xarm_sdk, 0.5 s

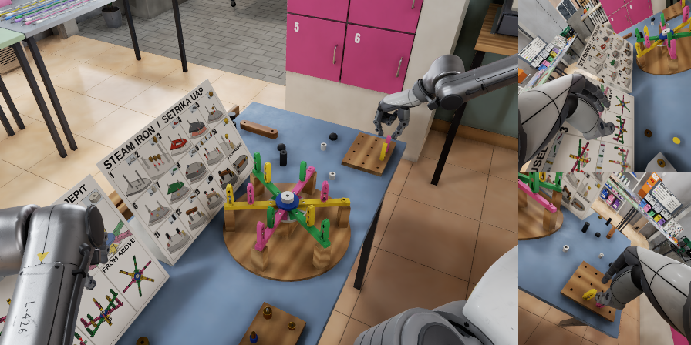R 681 -301 111, -1 0 -100, 83 56 -1, 10, tips 15 32 134, 16 70 135, 7 47 80, -11 43 71. L 484 532 244, 0 0 -100, -92 40 0, 32, tips 15 -27 134, 25 -75 135, 7 -75 135, -11 -44 71. Base. Camera -8 464 804, 68 -34 -66, -46 -89 -2
right.set_servo_cartesian([681.1, -300.6, 111.3, -179.6, -0.1, 123.9])
right.set_gripper_position(83)
right.move_thumb(15.5, 31.9, 134.5)
right.move_index(16.3, 69.6, 135.0)
right.move_middle(6.8, 46.9, 79.8)
right.move_ring(-10.6, 43.0, 71.3)
left.set_servo_cartesian([484.2, 532.1, 243.9, -179.9, 0.0, -113.6])
left.set_gripper_position(264)
left.move_thumb(14.6, -26.5, 134.2)
left.move_index(25.3, -74.8, 135.1)
left.move_middle(6.7, -75.2, 135.4)
left.move_ring(-10.8, -43.6, 71.4)
base.move(0.0, 0.0, 0.0)

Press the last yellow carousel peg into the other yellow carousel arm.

right.set_servo_cartesian([680.1, -300.7, 76.0, -179.9, 0.0, 123.9])
right.move_thumb(15.2, 31.5, 133.7)
right.move_index(15.7, 69.6, 134.8)
right.move_middle(7.0, 46.8, 79.6)
right.move_ring(-10.6, 43.0, 71.4)
left.set_servo_cartesian([483.7, 532.0, 244.0, -179.8, 0.1, -113.6])
left.set_gripper_position(263)
left.move_thumb(14.4, -25.8, 134.2)
left.move_index(25.3, -74.0, 135.1)
left.move_middle(6.7, -75.6, 135.4)
left.move_ring(-10.8, -43.6, 71.5)
base.move(-0.1, 0.2, 0.0)
